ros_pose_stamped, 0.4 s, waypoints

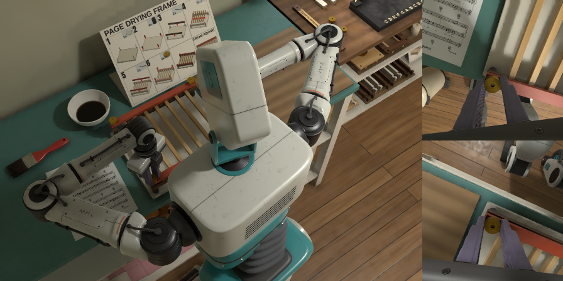R 290 -217 105, 0 0 -100, -15 99 0, 27. L 330 90 107, 0 0 -100, 32 -95 0, 27. Base. Camera -356 416 1438, 42 -35 -84, -66 -75 -2
right_pose: {position: {x: 0.2900, y: -0.2174, z: 0.1046}, orientation: {x: -0.074, y: 0.997, z: 0.001, w: 0.000}}
right_gripper: {position: 0.0268}
left_pose: {position: {x: 0.3304, y: 0.0896, z: 0.1066}, orientation: {x: -0.987, y: -0.160, z: 0.001, w: 0.001}}
left_gripper: {position: 0.0267}
base: {forward: 0.0000, left: 0.0000, turn_left: 0.000}

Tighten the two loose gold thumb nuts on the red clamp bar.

right_pose: {position: {x: 0.2898, y: -0.2173, z: 0.1048}, orientation: {x: 0.365, y: 0.931, z: 0.001, w: 0.000}}
right_gripper: {position: 0.0153}
left_pose: {position: {x: 0.3312, y: 0.0884, z: 0.1066}, orientation: {x: -0.959, y: 0.282, z: 0.001, w: 0.002}}
left_gripper: {position: 0.0148}
